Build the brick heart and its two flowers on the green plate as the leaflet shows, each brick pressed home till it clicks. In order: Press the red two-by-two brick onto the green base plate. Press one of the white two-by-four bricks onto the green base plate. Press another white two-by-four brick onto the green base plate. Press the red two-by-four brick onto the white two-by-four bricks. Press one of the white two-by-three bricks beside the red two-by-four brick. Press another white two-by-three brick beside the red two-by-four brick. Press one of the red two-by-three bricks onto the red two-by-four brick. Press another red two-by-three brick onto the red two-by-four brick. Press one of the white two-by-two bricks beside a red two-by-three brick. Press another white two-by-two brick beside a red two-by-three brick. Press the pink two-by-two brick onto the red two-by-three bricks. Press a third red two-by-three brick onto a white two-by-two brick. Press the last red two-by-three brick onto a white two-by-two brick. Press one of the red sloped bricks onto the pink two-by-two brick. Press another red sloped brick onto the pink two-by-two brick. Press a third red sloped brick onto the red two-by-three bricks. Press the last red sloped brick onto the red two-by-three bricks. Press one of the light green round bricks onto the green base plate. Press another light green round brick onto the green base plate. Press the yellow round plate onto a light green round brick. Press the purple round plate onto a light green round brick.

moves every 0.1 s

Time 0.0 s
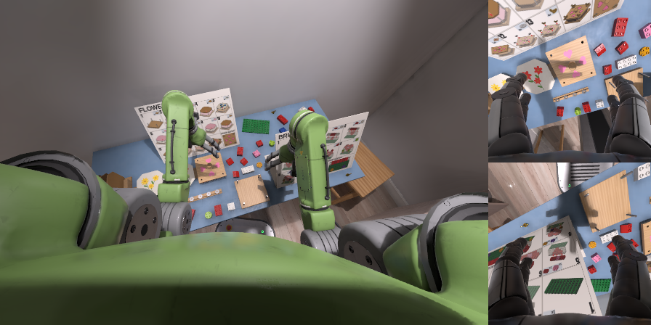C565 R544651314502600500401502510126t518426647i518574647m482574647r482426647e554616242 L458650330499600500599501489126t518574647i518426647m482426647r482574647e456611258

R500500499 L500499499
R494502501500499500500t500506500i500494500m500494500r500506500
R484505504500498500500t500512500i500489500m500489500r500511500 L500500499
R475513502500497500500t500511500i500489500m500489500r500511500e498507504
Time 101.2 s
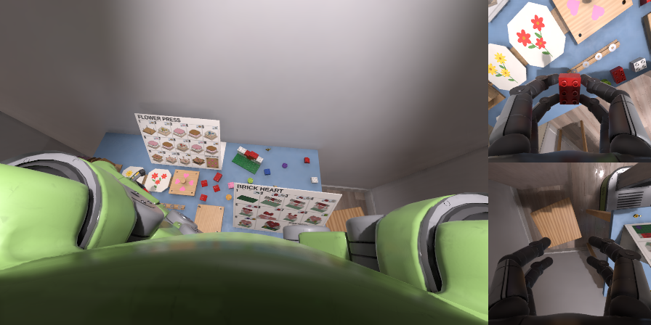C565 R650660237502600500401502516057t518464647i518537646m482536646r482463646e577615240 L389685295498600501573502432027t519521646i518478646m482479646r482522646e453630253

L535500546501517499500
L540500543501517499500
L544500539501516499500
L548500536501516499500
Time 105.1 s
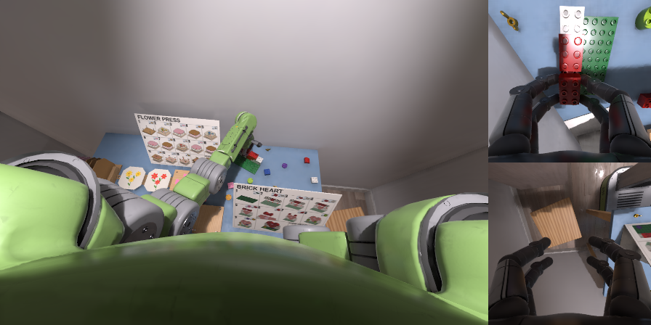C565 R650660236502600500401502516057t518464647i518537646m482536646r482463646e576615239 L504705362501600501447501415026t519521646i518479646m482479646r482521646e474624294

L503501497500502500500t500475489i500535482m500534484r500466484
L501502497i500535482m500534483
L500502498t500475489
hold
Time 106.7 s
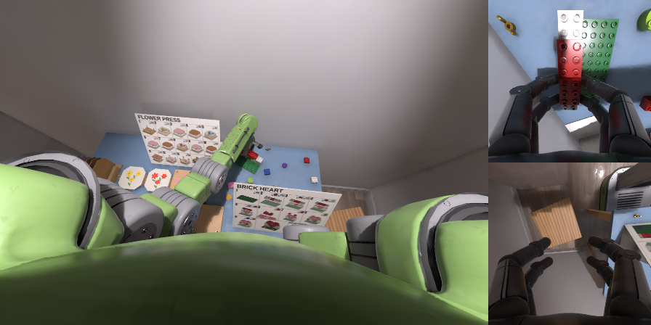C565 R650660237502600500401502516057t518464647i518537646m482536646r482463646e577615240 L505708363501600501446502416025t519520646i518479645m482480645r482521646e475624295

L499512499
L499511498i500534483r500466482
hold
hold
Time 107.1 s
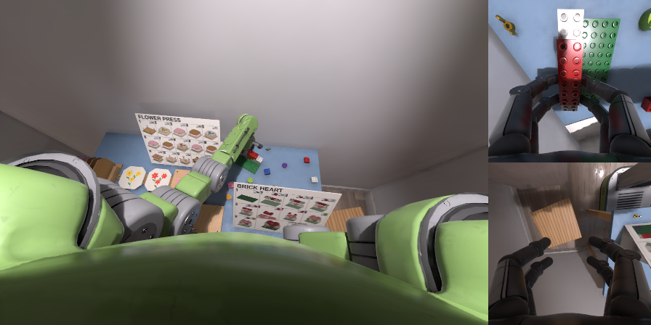C565 R650660237502600500401502516057t518464647i518537646m482536646r482463646e577615241 L506708363501600502446502416025t519520646i518479645m482480645r482521645e476624296

R499501514500505500500t500504500i500495500m500495500r500505500 L498509498t500487496i500518494m500518494r500481494
R498503528500510500500 L498506498t500500501i500501500m500501500r500500501
R497508541500514500500t501500500i500499500m500499500r500501500 L498505498t500501500i500499500m500499500r500501500
R497513549500518500500t500506499i500491499m500491499r500508499 L498503498t500501500i500499500m500499500r500501500
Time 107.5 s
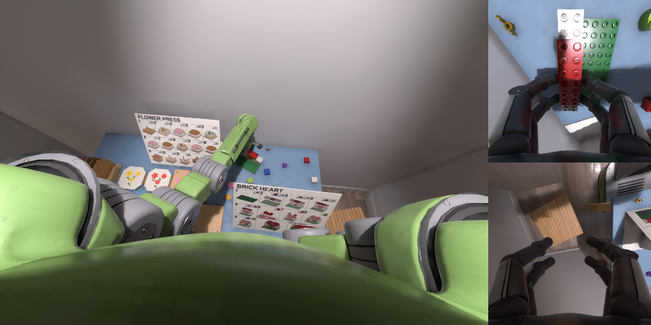C565 R650662247502600499404502529050t518467647i518533646m482533646r482467646e576618242 L505708363501600501446502416029t519522647i518477646m482478646r482523646e475624295

R497520552500521500500t500502500i500499500m500499500r500502500 Lt500502499i500499500m500499500r500501500
R497524551501522499500t500505499i500493499m500493499r500507499 L499497499t500502500i500499500m500499500r500502500
R496526550501522499500t500499501i500502501m500503501r500498501 L499487499t500509500i500491500m500491500r500509500
R495527550501522499500 L499474499t500513500i500486500m500486500r500513500
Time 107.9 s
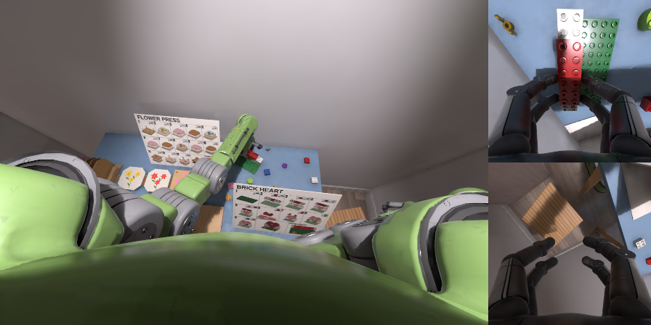C565 R649671267502600498416503555042t518471646i518528646m482528646r482472645e578625247 L505708361501600501446501416033t519524646i518476646m482476646r482524646e475624293

R495528549501522499500 L495463498i500489500
R495528549501522499500t500499500i500502500 L489456496
R495528550502522499500 L477455491
R495527550502521499500 L465458485i500499501m500499501
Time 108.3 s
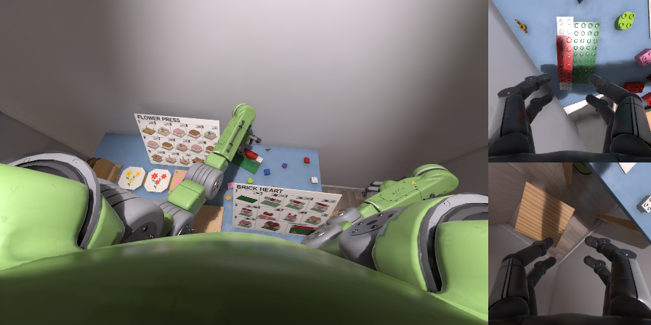C565 R648684289501600497439503579047t518469647i518531647m482532647r482469647e581630255 L502691361501600502446502416057t519536646i518464646m482463646r482536646e471623288

R496523549501520499500 L456465480
R497518545501518499500 L452472478
R498515536502515499500 L451480478
R498513525502511499500 L453487480
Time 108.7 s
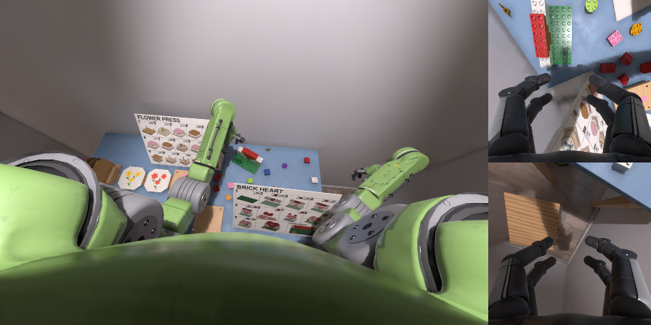C565 R647694312501600497466503594047t518468647i518532647m482532647r482469647e586630265 L481676351502600502446503416058t519537646i518463647m482463647r482537646e462623276

R498507513 L456492481
R499502503501502499500 L457495480498500501500e489503482
R500499499 L453496477e490504481
R500498498501500500500 L447496475e491503479
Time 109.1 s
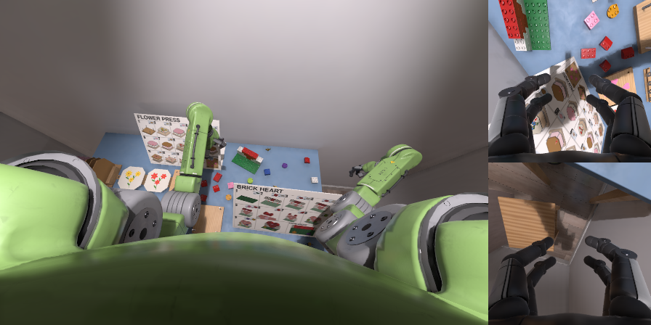C565 R647696315501600497472503596048t518468647i518532647m482532647r482469647e586630266 L462673343501600501446502416058t519537646i518463647m482463647r482537646e456623266

L444496474e492501479
R499499499 L443495473e495501482
L444496474e496502486
L445497475499500501500e497502491
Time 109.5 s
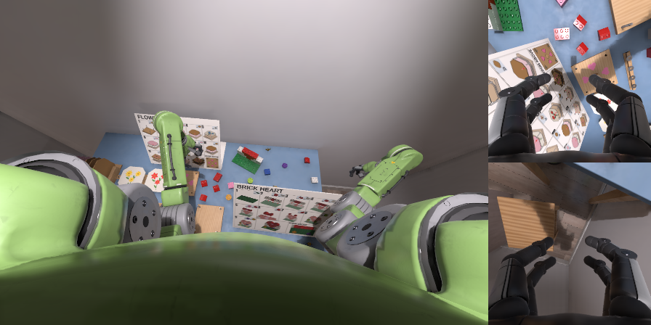C565 R647696316501600498471502596048t518468647i518532647m482532647r482469647e587630266 L438671332502600501446502416058t519537646i518463647m482463647r482537646e454624258

Re500496501 L445497476e497503496
L445497476
L445497476
L447498475
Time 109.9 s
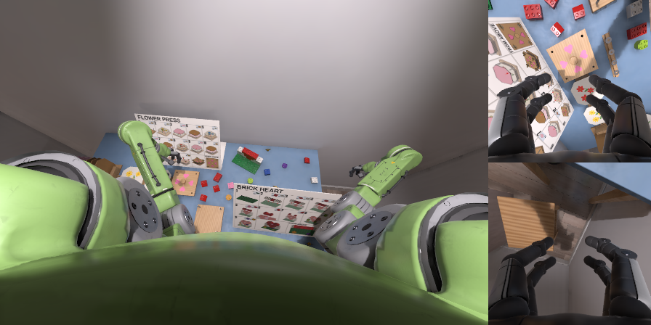C565 R647697315501600498471502596048t518468647i518532647m482532647r482469647e587629266 L415670322502600500446501416058t519537646i518463647m482463647r482537646e452626256

L450498476
L453499478
L461500482
L471500486
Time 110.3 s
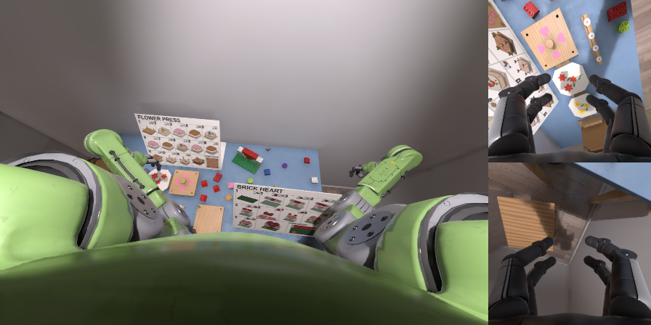C565 R647696315501600498471502596048t518468647i518532647m482532647r482469647e587629266 L395669313502600500446501416058t519537646i518463647m482463647r482537646e448626259

L484500492
hold
L499500499
hold
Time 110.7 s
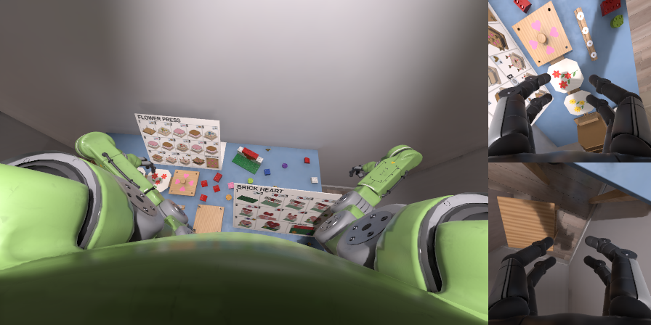C565 R647696315501600498471502596048t518468647i518532647m482532647r482469647e587629266 L391670311501600500446501416058t519537646i518463647m482463647r482537646e446626260

hold
hold
hold
R500497499
hold
